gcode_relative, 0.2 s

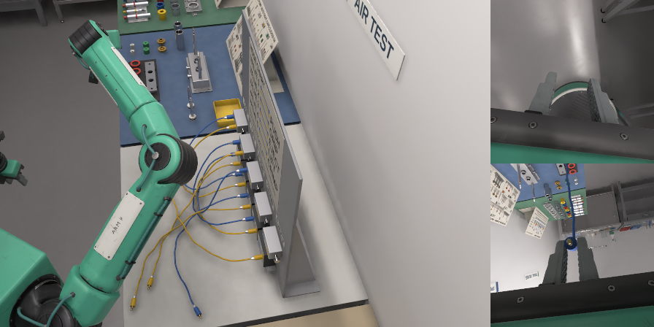R 695 109 591, 65 49 -58, -60 80 0, 14. L 395 348 162, 25 8 -96, 34 -94 1, 40. Base. Camera -95 -759 1355, 58 31 -76, 47 -88 0

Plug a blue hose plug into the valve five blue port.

T1 G91 G1 X-4.0 Y-2.6 Z-10.3 A0.0 B0.0 C0.0 S0.4
